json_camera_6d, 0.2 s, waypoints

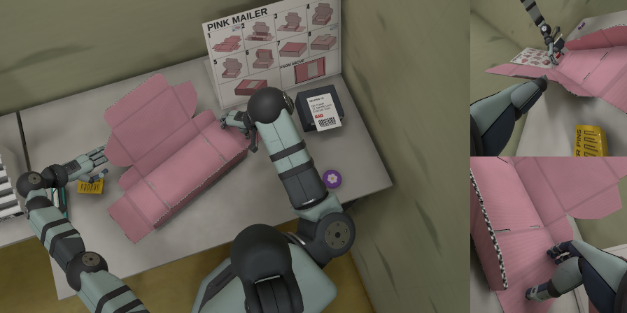R 2 -80 1432, 2 35 94, -88 -44 18, 71, tips 12 -1 105, 19 82 105, 5 83 104, -11 80 102. L -400 44 1313, 21 15 97, -74 66 6, 37, tips 46 -74 62, 20 -122 80, 4 -126 89, -15 -119 85. Base. Camera 2143, 0 -33 -95
{"right": {"position": [0.002, -0.080, 1.432], "rotation": [-0.471, 0.831, -0.296, -0.882, -0.436, 0.179], "gripper": 0.071, "thumb": [0.012, -0.001, 0.105], "index": [0.019, 0.082, 0.105], "middle": [0.005, 0.083, 0.104], "ring": [-0.011, 0.080, 0.102]}, "left": {"position": [-0.400, 0.044, 1.313], "rotation": [0.633, 0.731, -0.256, -0.745, 0.665, 0.058], "gripper": 0.037, "thumb": [0.046, -0.074, 0.062], "index": [0.020, -0.122, 0.080], "middle": [0.004, -0.126, 0.089], "ring": [-0.015, -0.119, 0.085]}, "base": [0.000, 0.000, 0.000]}

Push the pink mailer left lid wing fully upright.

{"right": {"position": [0.008, -0.077, 1.444], "rotation": [-0.477, 0.829, -0.292, -0.877, -0.430, 0.214], "gripper": 0.067, "thumb": [0.012, -0.001, 0.105], "index": [0.017, 0.079, 0.105], "middle": [0.003, 0.079, 0.106], "ring": [-0.010, 0.079, 0.102]}, "left": {"position": [-0.399, 0.043, 1.315], "rotation": [0.632, 0.731, -0.258, -0.745, 0.664, 0.056], "gripper": 0.038, "thumb": [0.045, -0.074, 0.061], "index": [0.021, -0.124, 0.078], "middle": [0.004, -0.126, 0.088], "ring": [-0.015, -0.119, 0.085]}, "base": [0.000, 0.000, -0.001]}
